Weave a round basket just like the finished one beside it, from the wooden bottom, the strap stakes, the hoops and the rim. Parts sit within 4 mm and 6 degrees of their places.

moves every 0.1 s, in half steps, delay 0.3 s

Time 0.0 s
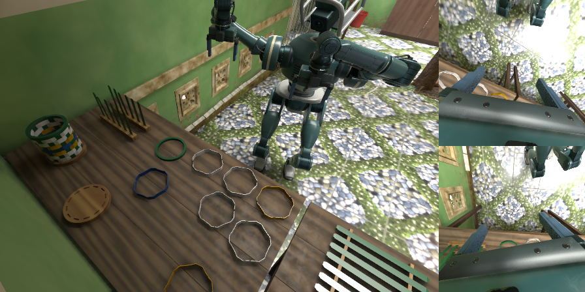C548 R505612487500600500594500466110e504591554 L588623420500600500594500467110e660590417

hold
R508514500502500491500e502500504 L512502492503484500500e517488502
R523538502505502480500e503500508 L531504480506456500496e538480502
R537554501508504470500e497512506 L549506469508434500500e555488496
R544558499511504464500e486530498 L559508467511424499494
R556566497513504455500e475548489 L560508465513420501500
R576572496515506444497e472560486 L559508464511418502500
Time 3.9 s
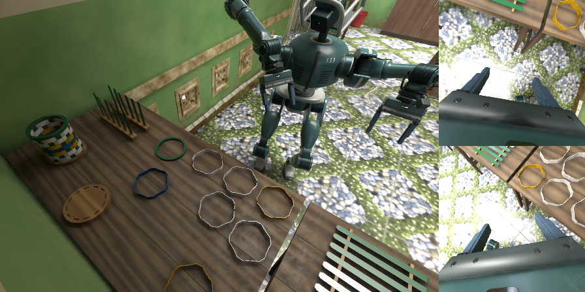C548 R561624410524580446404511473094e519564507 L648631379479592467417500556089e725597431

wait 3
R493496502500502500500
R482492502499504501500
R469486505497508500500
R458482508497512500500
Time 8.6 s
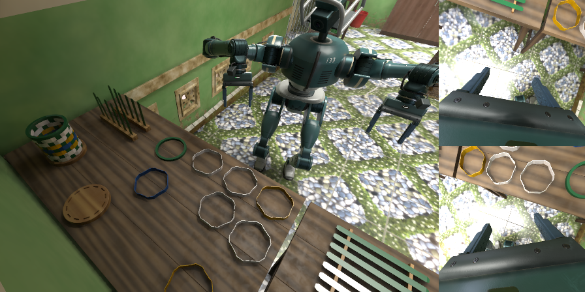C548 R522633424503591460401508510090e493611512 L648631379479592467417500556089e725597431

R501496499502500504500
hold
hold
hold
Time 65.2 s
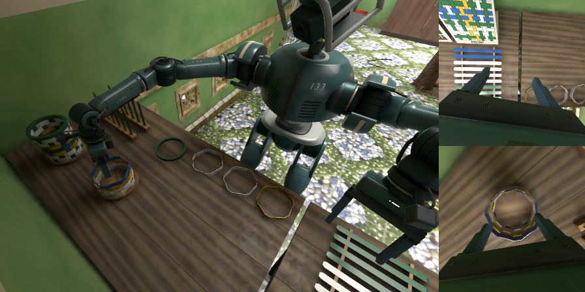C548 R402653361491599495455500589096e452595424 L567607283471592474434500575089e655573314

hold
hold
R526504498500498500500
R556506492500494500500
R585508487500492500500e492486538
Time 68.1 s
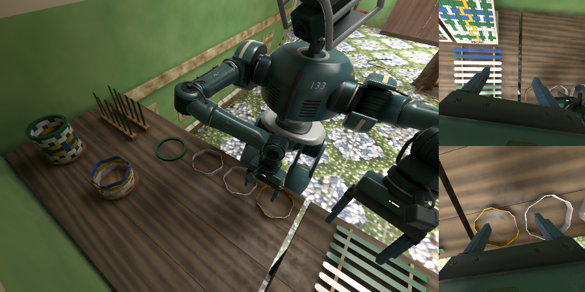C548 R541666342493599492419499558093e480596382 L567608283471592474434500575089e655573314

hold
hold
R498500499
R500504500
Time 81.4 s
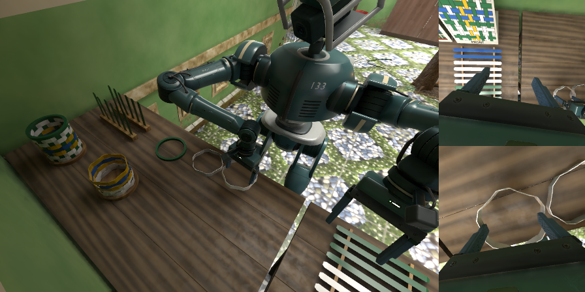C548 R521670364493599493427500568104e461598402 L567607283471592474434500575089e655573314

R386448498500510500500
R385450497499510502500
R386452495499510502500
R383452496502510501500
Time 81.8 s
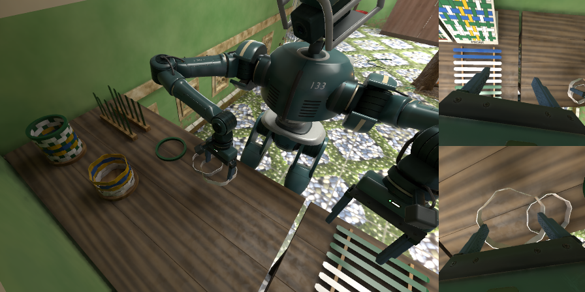C548 R499660364493599493431500573104e453592420 L567607283471592474434500575089e655573314

R382454498502510501500
R380468497500512500500
R378482496499514502500e499498524
R374494496499514502500e500498513
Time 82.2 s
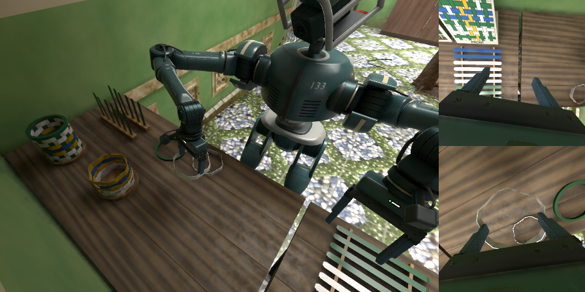C548 R474650363492600494436500577104e450589435 L567607283471592474434500575089e655573314

R374498496499510502500e500500504
R374502496502508501500
R374504496502510501500
R377502495499510502500
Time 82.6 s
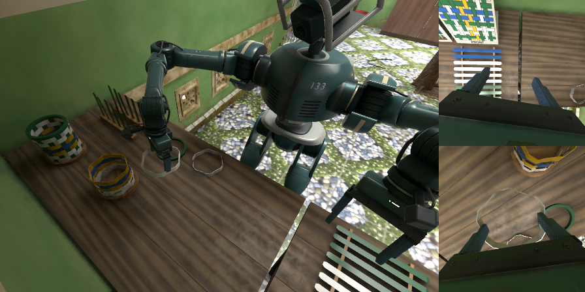C548 R448646362492599494444500583104e450589441 L567607283471592474434500575089e655573314

R377500495499510502500
R384508494501510503500
R399518495501508503500
R432526497
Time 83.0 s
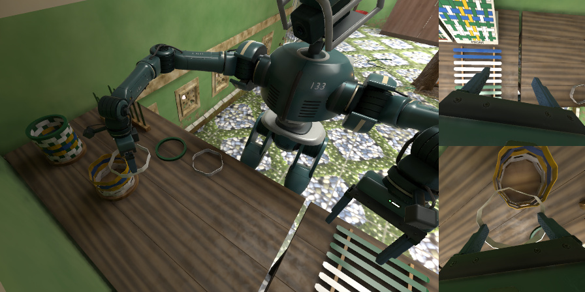C548 R421646362492600495450500586104e450590437 L567607283471592474434500575089e655573314

R462530499499502502500
R486522497
hold
R499500497
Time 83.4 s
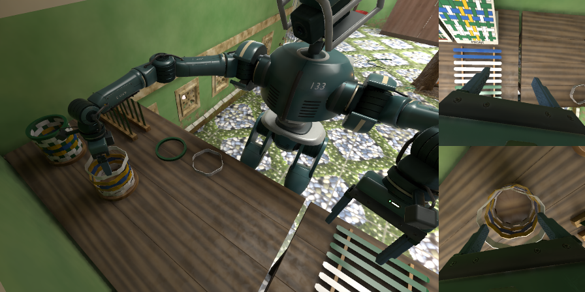C548 R403650362492600496454500589104e452593425 L567607283471592474434500575089e655573314

hold
hold
R500506500499502502500
R499512502
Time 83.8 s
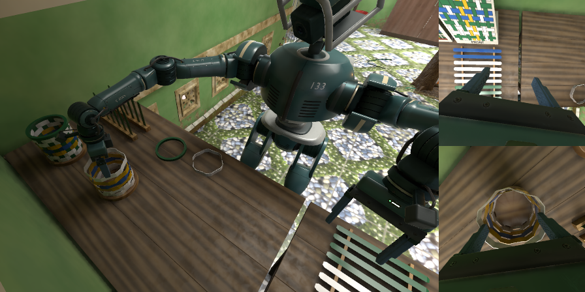C548 R401652361491599495454500589104e452594423 L567607283471592474434500575089e655573314

R499510502
hold
hold
hold
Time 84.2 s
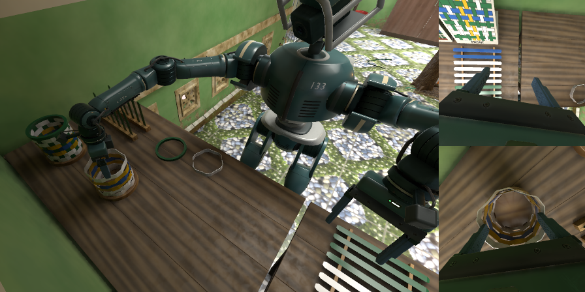C548 R401654361490599495455500589104e452595424 L567607283471592474434500575089e655573314

R501502498
hold
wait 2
R500500500500500500490
hold
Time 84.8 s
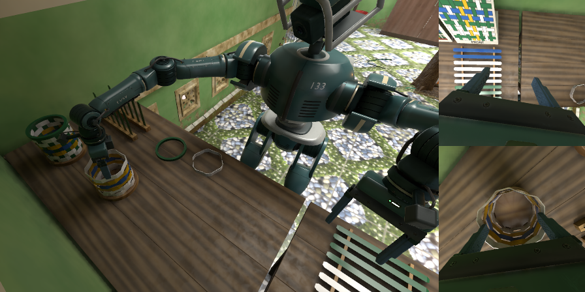C548 R401654361490599495455500589104e452595424 L567607283471592474434500575089e655573314

hold
hold
R500486500
R502462501
R502446501
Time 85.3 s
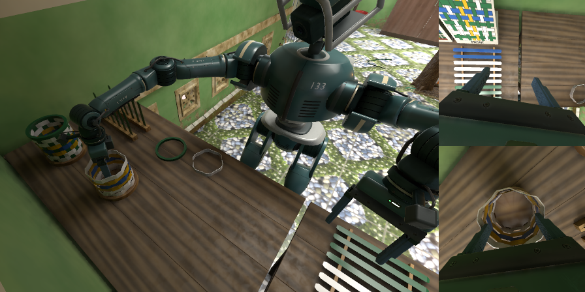C548 R401654361490599495455500589094e452595424 L567607283471592474434500575089e655573314

R501448503
R498462499500500500503
hold
R500496500502500501496
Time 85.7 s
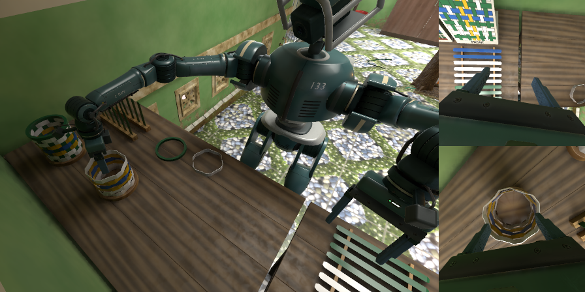C548 R402646361490599495455500589094e452592424 L567607283471592474434500575089e655573314

hold
R500500500500500500500
hold
hold
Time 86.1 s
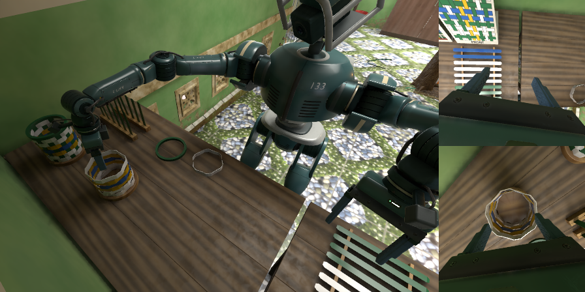C548 R402642361490599496455499589093e452590424 L567607283471592474434500575089e655573314

R500478500
R500454500
R501448498
R501456498
R500476500
hold
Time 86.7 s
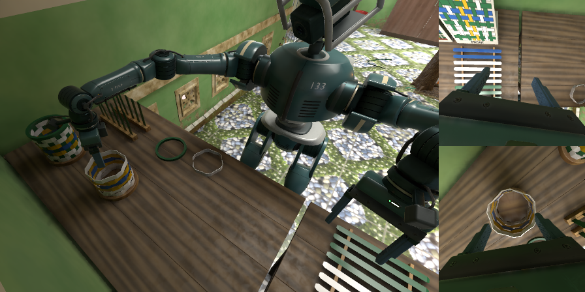C548 R401638361490599495455500589093e453588423 L567607283471592474434500575089e655573314

R500500500
hold
hold
B501497500
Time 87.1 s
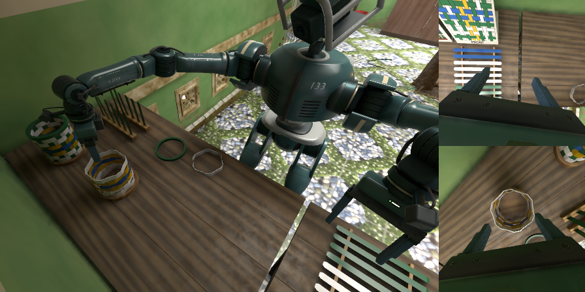C548 R402632361490599495455500589093e453586422 L567607283471592474434500575089e655573314

B502492499
B503486499
B504480498
B506475498
B507471497
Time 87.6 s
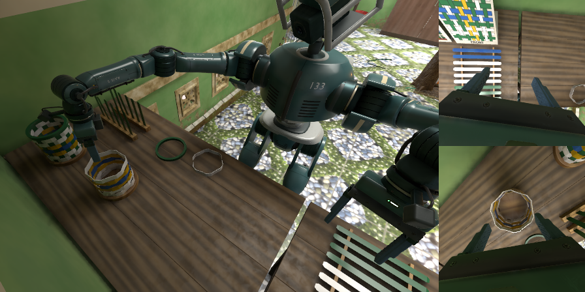C548 R401632361490599496455499589093e452586423 L566607283471592474434500575089e653573315

B508468497
B508466497
B508465497
R500500500 B508464497
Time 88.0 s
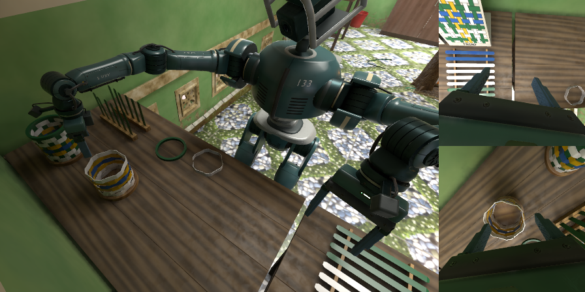C548 R390632366490599496455499590093e443586427 L555607287471592474434500575089e643573318

B508464497
B508465497
B508467497
B507470497
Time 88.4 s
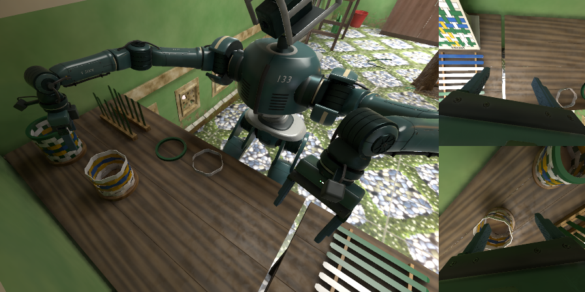C548 R376632374490599496456500590093e428586434 L540607293471592474435500576089e628573323

B506475497
B505480498
B503485499
B502491499
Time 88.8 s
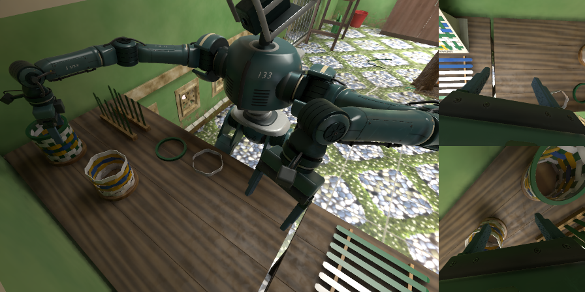C548 R361632381490599496457500590093e415586441 L525607299470592475436500577089e613573328

hold
hold
hold
hold
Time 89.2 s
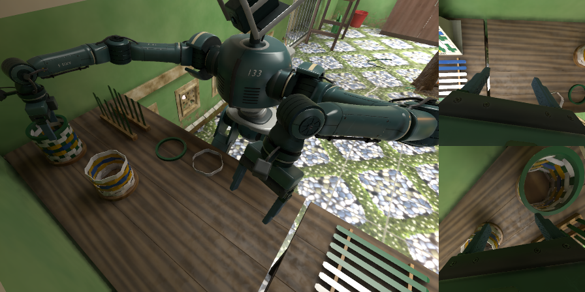C548 R355632385490599496458500591093e408586444 L517607302470592475436501577089e606573330

hold
hold
hold
R524506500
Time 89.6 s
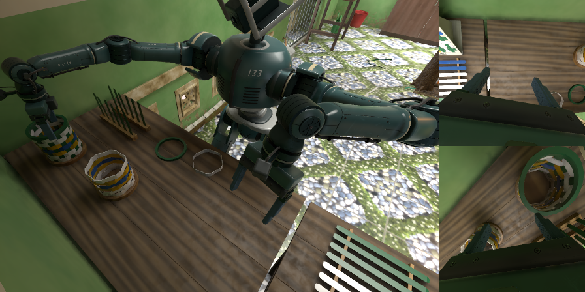C548 R355632385490599496458500591093e408586444 L518607302470592475436500577089e606573330

R553514501500498500500
R584520504500496500500
R604526505
R615530504501496498500
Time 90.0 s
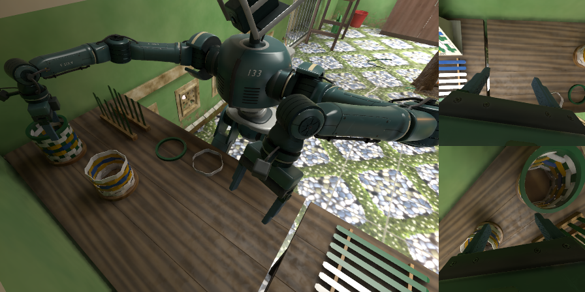C548 R358633385490599496457499590093e408586446 L518608302470592475436500577089e606573330

R618532503501496498500
R620532504499496497500
R621532506499496497500
R621532506501496498500
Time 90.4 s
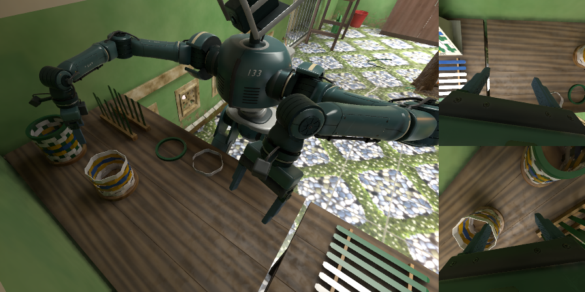C548 R380639386489599496455499589093e406588459 L518607302470592475436500577089e606573330

R620532504501496498500e500498500
R621530502501494498500
R621530502
R618530503501496498500
